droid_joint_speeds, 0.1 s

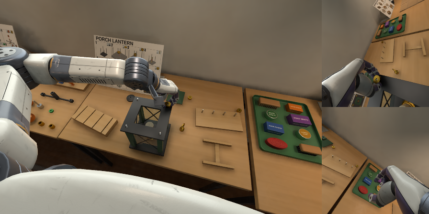R joints 86 101 -77 131 76 -65 35, 416 -406 1108, 0 0 -100, 100 -2 0, 22, tips 15 21 124, 15 73 125, 6 43 74, -10 40 66, -21 40 59. L joints 79 48 -92 124 57 -55 36, 462 74 983, 0 1 -100, -67 74 1, 18, tips 17 -31 124, 24 -65 125, 6 -63 125, -10 -40 64, -21 -39 57. Torso joints 753. Base. Head 14 55. Camera 120 19 1454, 56 14 -82, 24 -97 0

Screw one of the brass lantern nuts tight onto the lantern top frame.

[0.01, -0.02, 0.02, 0.02, 0.00, -0.04, 0.02, 0.77, 0.000, 0.000, 0.000, 0.000, 0.000, 0.000, 0.000, 0.000, 0.000, 0.000, 0.000, 0.000, 0.000, 0.000, 0.000, 0.28, -0.03, -0.24, -0.48, 1.75, 0.39, -2.57, 0.97, 0.000, 0.000, 0.000, -0.004, 0.012, 0.000, 0.000, 0.000, 0.000, 0.000, 0.000, -0.013, 0.000, 0.000, 0.000, -0.005, 0.000, 0.000, 0.00, 0.00, 0.00]
